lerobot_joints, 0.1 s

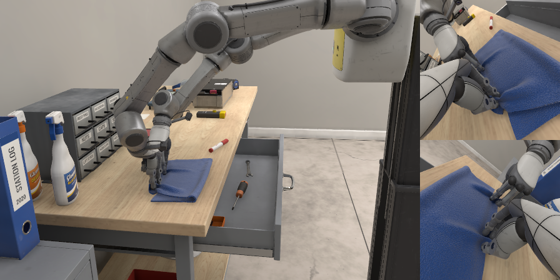R joints 76 9 -129 37 5 36 83, 682 89 171, 0 0 -100, 6 100 0, 13, tips 16 34 135, 26 62 136, 7 64 135, -11 44 71. L joints 85 29 -143 50 -157 -48 -118, 669 218 177, 0 0 -100, -2 100 0, 0, tips 17 -39 135, 29 -52 135, 6 -54 136, -12 -46 60. Torso joints 923. Camera 282 1288 688, 18 -93 -32, -98 -18 -3
{"right_j1.pos": 76.2, "right_j2.pos": 8.6, "right_j3.pos": -129.2, "right_j4.pos": 36.9, "right_j5.pos": 5.4, "right_j6.pos": 35.8, "right_j7.pos": 82.8, "right_grip.pos": 13, "right_thumb_x.pos": 15.7, "right_thumb_y.pos": 33.5, "right_thumb_z.pos": 134.6, "right_index_x.pos": 26.1, "right_index_y.pos": 62.4, "right_index_z.pos": 135.7, "right_middle_x.pos": 6.8, "right_middle_y.pos": 63.7, "right_middle_z.pos": 134.9, "right_ring_x.pos": -10.8, "right_ring_y.pos": 43.8, "right_ring_z.pos": 71.5, "left_j1.pos": 85.0, "left_j2.pos": 28.7, "left_j3.pos": -142.8, "left_j4.pos": 50.1, "left_j5.pos": -156.9, "left_j6.pos": -48.1, "left_j7.pos": -117.7, "left_grip.pos": 0, "left_thumb_x.pos": 16.6, "left_thumb_y.pos": -39.2, "left_thumb_z.pos": 135.5, "left_index_x.pos": 29.0, "left_index_y.pos": -52.3, "left_index_z.pos": 135.0, "left_middle_x.pos": 5.7, "left_middle_y.pos": -53.9, "left_middle_z.pos": 135.6, "left_ring_x.pos": -11.5, "left_ring_y.pos": -46.4, "left_ring_z.pos": 60.1, "t1.pos": 923.0}

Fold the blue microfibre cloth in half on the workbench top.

{"right_j1.pos": 75.5, "right_j2.pos": 7.6, "right_j3.pos": -129.6, "right_j4.pos": 35.1, "right_j5.pos": 5.7, "right_j6.pos": 36.5, "right_j7.pos": 82.8, "right_grip.pos": 0, "right_thumb_x.pos": 16.6, "right_thumb_y.pos": 38.8, "right_thumb_z.pos": 134.5, "right_index_x.pos": 26.1, "right_index_y.pos": 56.4, "right_index_z.pos": 135.7, "right_middle_x.pos": 6.8, "right_middle_y.pos": 59.7, "right_middle_z.pos": 135.9, "right_ring_x.pos": -10.8, "right_ring_y.pos": 44.1, "right_ring_z.pos": 70.7, "left_j1.pos": 84.9, "left_j2.pos": 28.6, "left_j3.pos": -142.8, "left_j4.pos": 49.8, "left_j5.pos": -157.0, "left_j6.pos": -48.3, "left_j7.pos": -117.6, "left_grip.pos": 0, "left_thumb_x.pos": 20.5, "left_thumb_y.pos": -72.8, "left_thumb_z.pos": 121.3, "left_index_x.pos": 21.7, "left_index_y.pos": -38.7, "left_index_z.pos": 129.1, "left_middle_x.pos": 5.0, "left_middle_y.pos": -39.4, "left_middle_z.pos": 127.6, "left_ring_x.pos": -11.5, "left_ring_y.pos": -46.2, "left_ring_z.pos": 60.3, "t1.pos": 922.7}
